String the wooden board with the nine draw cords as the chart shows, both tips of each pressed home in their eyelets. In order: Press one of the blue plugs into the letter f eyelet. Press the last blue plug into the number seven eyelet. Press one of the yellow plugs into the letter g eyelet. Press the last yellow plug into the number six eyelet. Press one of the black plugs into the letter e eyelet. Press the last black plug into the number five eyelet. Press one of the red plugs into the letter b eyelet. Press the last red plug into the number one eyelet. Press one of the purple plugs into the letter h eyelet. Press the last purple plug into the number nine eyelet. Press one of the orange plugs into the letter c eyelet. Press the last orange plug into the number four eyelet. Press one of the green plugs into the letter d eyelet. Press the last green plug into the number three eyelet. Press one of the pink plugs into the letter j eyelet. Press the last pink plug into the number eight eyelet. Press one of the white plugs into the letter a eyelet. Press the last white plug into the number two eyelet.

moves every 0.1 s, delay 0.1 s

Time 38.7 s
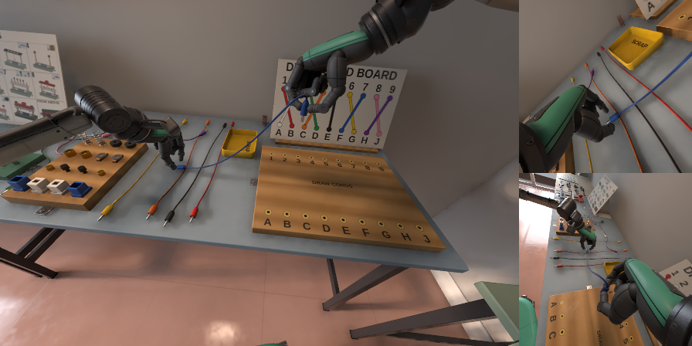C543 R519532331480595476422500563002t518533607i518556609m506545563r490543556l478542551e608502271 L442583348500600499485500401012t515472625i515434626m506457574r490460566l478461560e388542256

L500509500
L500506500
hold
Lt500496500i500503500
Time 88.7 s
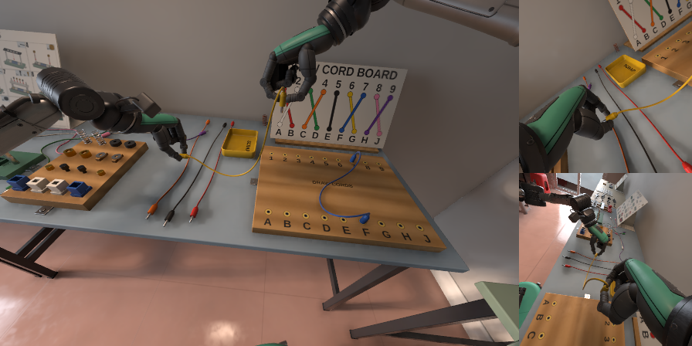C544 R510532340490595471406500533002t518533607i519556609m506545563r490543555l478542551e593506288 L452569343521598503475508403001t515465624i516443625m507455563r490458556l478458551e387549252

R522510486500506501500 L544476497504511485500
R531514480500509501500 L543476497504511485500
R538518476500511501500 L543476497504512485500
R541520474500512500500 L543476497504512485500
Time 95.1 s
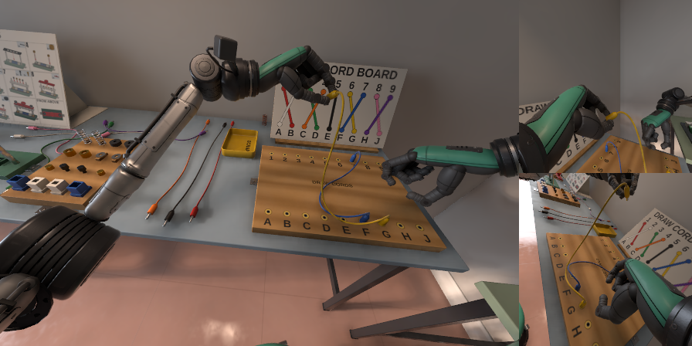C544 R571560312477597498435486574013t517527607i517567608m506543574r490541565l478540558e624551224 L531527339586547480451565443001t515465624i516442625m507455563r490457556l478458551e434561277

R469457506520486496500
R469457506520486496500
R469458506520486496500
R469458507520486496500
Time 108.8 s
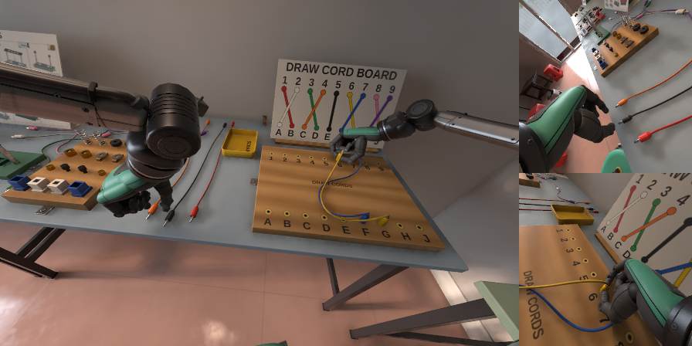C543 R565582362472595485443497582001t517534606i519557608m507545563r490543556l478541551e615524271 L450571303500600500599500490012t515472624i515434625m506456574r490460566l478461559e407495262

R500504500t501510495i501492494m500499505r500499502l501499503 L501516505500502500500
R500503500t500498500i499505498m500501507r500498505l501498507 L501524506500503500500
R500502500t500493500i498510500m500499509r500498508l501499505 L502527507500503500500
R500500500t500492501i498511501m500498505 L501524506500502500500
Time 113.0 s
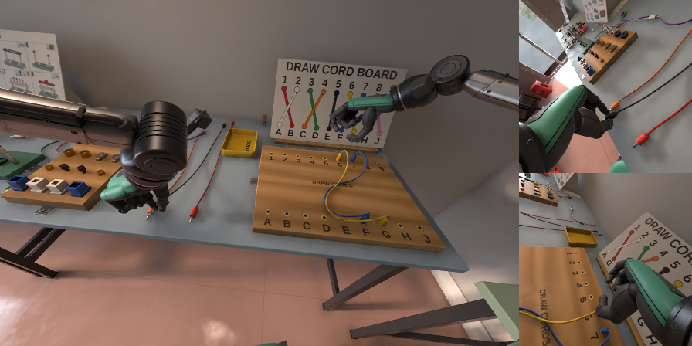C544 R555558358478598499432485572013t517527607i517567608m507543574r490540566l478540559e618521266 L447574306500600500594500466000t515463624i516440625m506455563r490458556l478458551e402496259

R460472478513491497500 L481467503500533500500e462508457
R460471478513491497500 L480467503501533501500e461521458
R460472478513490498500 L479467503501534501500e465525457
R461473478513490498500 L480467503500534500500e470530460
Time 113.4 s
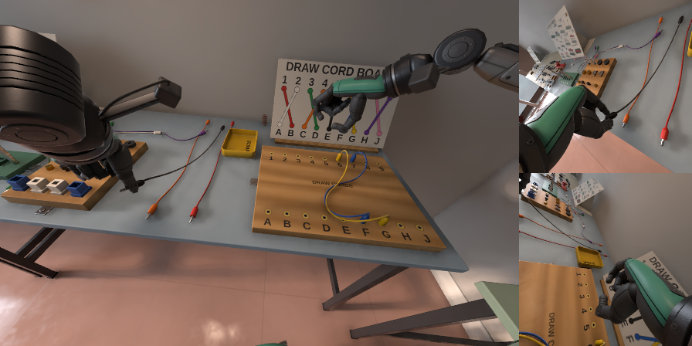C544 R538546349482597516422475558013t517527607i517567608m507543574r490540566l478540559e618519264 L439559308500600500567500426000t515463624i516440625m506455563r490458556l478458551e386499240

R461472478513491497500 L480467503501533499500
R461472479513491497500 L480469503502532497500
R460472478513491498500 L480470502505530492500
R461473478513491498500 L480472501506527487500
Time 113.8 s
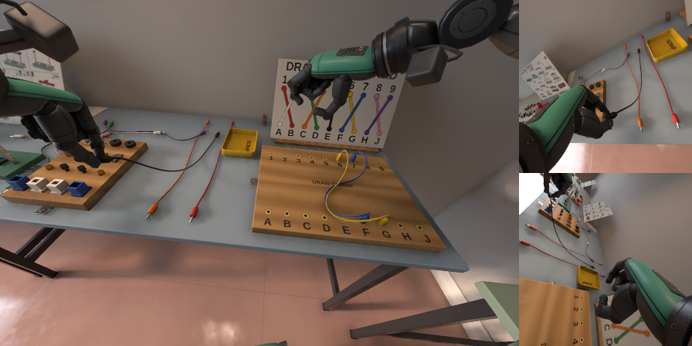C544 R521533340482593533414469541013t517527607i517567608m507543574r490540566l478540559e616513265 L431545309503600501523500403000t515463624i516441625m506455563r490458556l478458551e376511224

R461472478513490498500e488482509 L480473501508525482500
R461472479512490498500e486480510 L481474502509524479500
R464475480512491497500e484479509 L481475503509523477500
R468477482511493498500 L481475503508523477500
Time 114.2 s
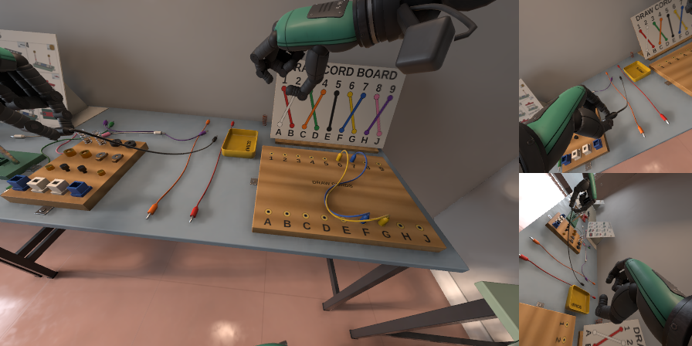C543 R504521331480586548408466522013t517527607i517567608m507543574r490540566l478540559e611505269 L423533310529595506486511402000t515463624i516441625m506455563r490458556l478458551e372521212

R476483486508494499500 L481476503508523477500
R484488491505496499500 L482477504508523478500
R493495496503498500500 L486481504507519481500
L489485503506515485500
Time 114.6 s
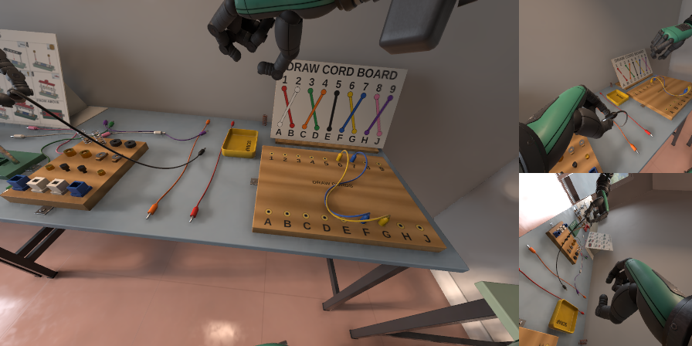C544 R493513324478580556406467509013t517527607i517567608m507543574r490540566l478540559e606497271 L416522311561579502461532413000t515463624i516441625m506455563r490458556l478458551e372523213

R501500500 L492487502505513487500
Re500500500 L493487502504513488500e502505522
L493488502504512489500e503514525
L492491503503510490500e503519527
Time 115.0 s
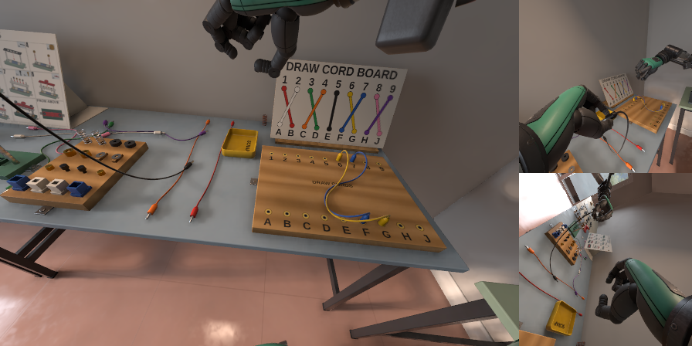C544 R493513324477579557406467508013t517527607i517567608m507543574r490540566l478540559e605497271 L412514312575565494453548426000t515463624i516441625m506455563r490458556l478458551e373523221

L492491502503510490500e505520525
R500499500 L493491502503510490500e507519526
L495490502503510490500e508514526
L500493504503509491500t502489497m500500499r499499500e509513525
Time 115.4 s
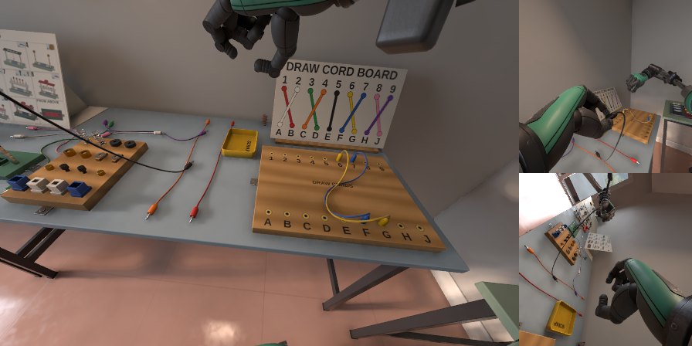C543 R493513324477579557406467508013t517527607i517567608m507543574r490540566l478540559e606497271 L409510313583554486451559436000t515463624i516441625m506455563r490458556l478458551e375531232

L512498508502506494500e508515520
L525504511e507516514
L537509514e508520513
L545510517e511523516
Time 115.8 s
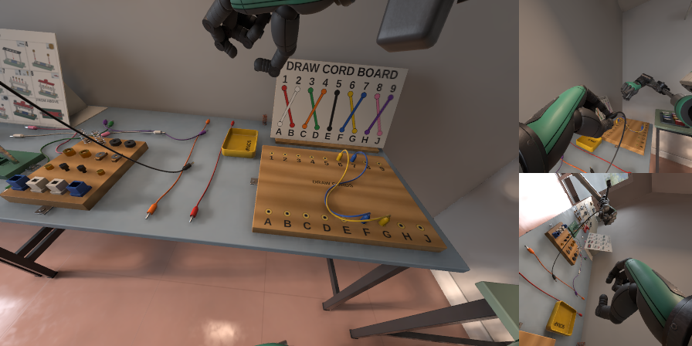C544 R493513324477579557406467509013t517527607i517567608m507543574r490540566l478540559e606497271 L414509316586547480451565442000t516463624i516441625m506455562r490457556l478458551e378537240

L548513519e515526520
L549513520e519526522
L549512519e519522521
L549513519e517515518
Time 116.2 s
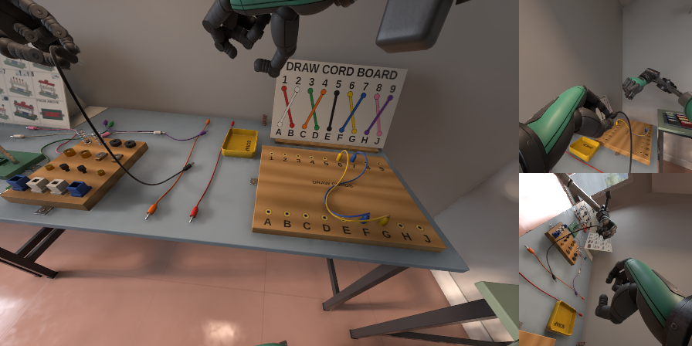C544 R493513324477579557406467508013t517527607i517567608m507543574r490540566l478540559e605497271 L434514324586547479450565443000t516463624i516441625m506455562r490457556l478458551e385548249

R497500500 L549513519e517510517
R494500501 L549512519e518507518
R490502503 L550513520e519506518
R487504507 L549513520e521505518
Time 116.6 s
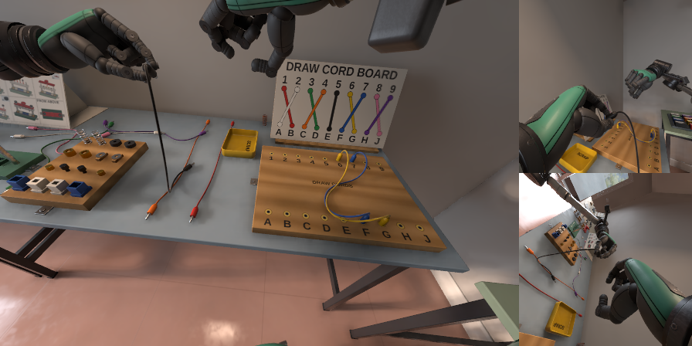C544 R491513324477579557406467508013t517527607i517567608m507543574r490540566l478540559e604496271 L456520333586547479450565443000t516463624i516441625m506455562r490457556l478458551e393553258

R487509512 L545512518e521504517
R489512516 L539511515e519503515
R493514519 L529508511e514502511
R496514519 L518504508e509500506
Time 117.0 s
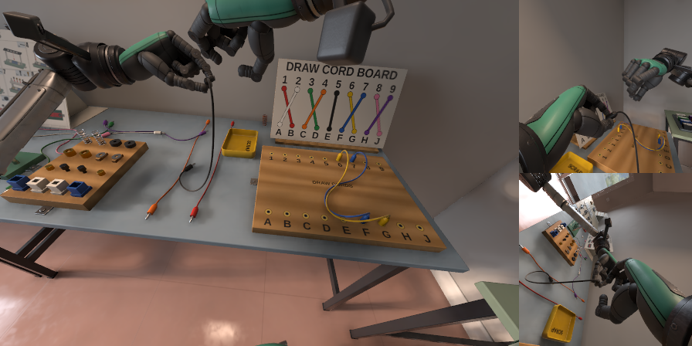C544 R486517329477579557406467509013t517527607i517567608m507543574r490540566l478540559e600494275 L475525340586547479450565443000t516463624i516441625m506455562r490457556l478458551e402555266

R498511515 L508502504
R498507510
hold
R500500501
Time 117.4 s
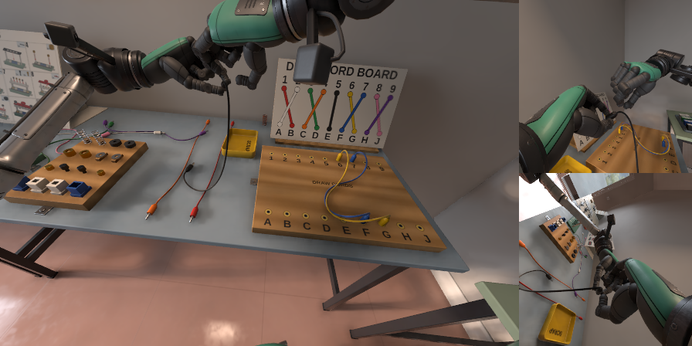C544 R484522336477579557406467509013t517527607i517567608m507543574r490540566l478540559e597495278 L480527343586547479450565443000t516463624i516441625m506455562r490457556l478458551e404555267

hold
hold
R500500500
hold
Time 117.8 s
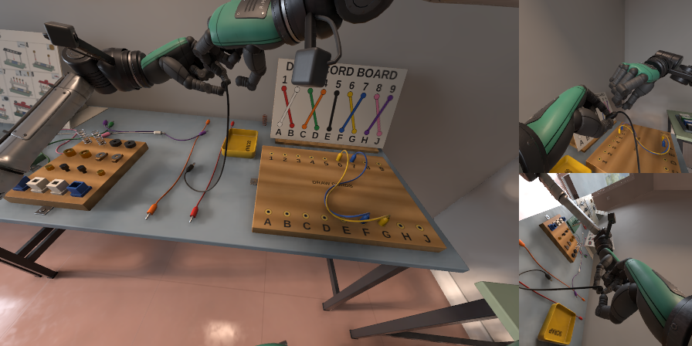C544 R484522337477579557406467509013t517527607i517567608m507543574r490540566l478540559e597495278 L480527343586547479450565443000t516463624i516441625m506455562r490457556l478458551e404555267

hold
hold
hold
hold
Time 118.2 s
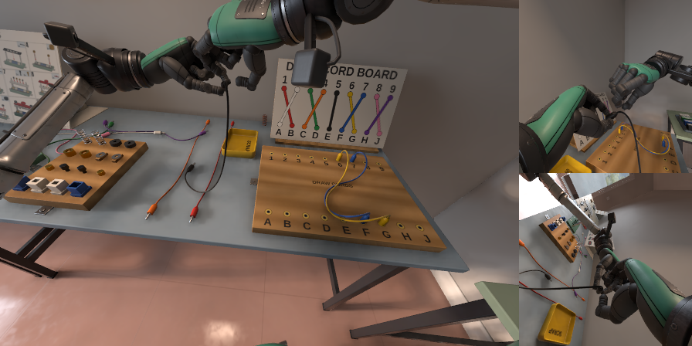C544 R484522337477579557406467509013t517527607i517567608m507543574r490540566l478540559e597495279 L480527343586547479450565443000t516463624i516441625m506455562r490457556l478458551e404555267

hold
hold
hold
hold
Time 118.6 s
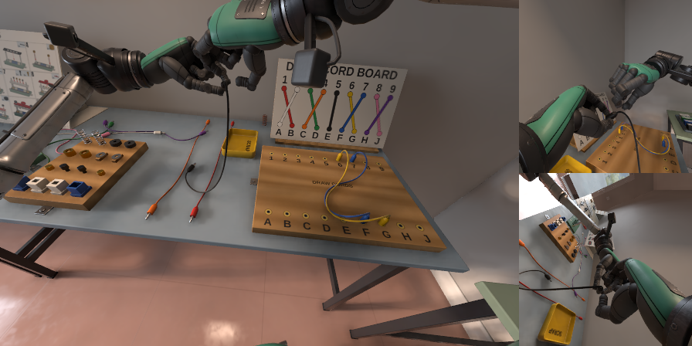C544 R484522337477579557406467509013t517527607i517567608m507543574r490540566l478540559e597495279 L480527343586547479450565443000t516463624i516441625m506455562r490457556l478458551e404555267

hold
hold
hold
hold
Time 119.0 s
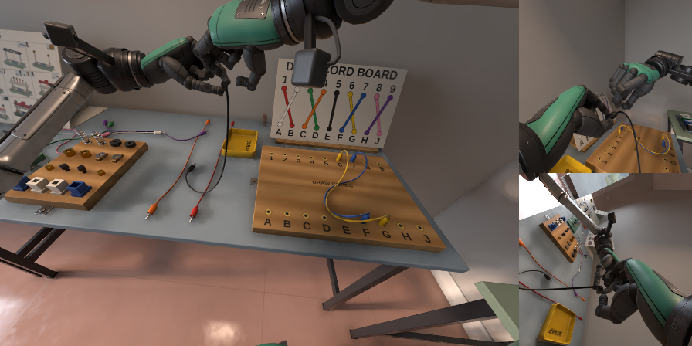C544 R484522337477579557406467508013t517527607i517567608m507543574r490540566l478540559e597495278 L480527343586547479450565443000t516463624i516441625m506455562r490457556l478458551e404555267

hold
hold
Lt501488496i502510497
hold
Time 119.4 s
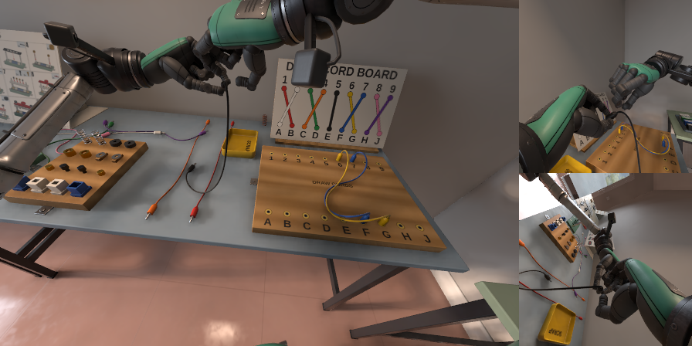C544 R484522337477579557406467508013t517527607i517567608m507543574r490540566l478540559e597495278 L480527343586547479450565443000t516463624i516441625m506455562r490457556l478458551e404555267

hold
hold
hold
hold
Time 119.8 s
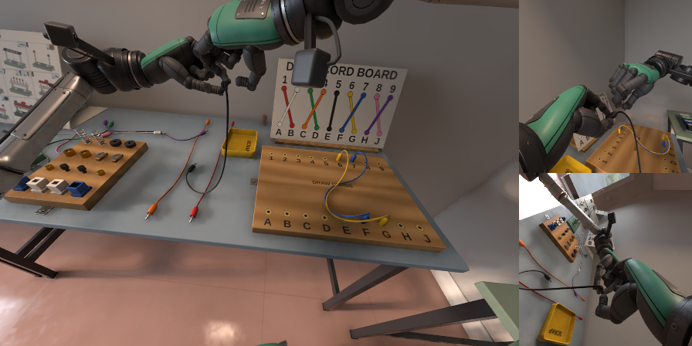C544 R484522337477579557406467509013t517527607i517567608m507543574r490540566l478540559e597495278 L480527343586547479450565443000t516462624i516440626m506455562r490457556l478458551e404555267

hold
hold
hold
hold
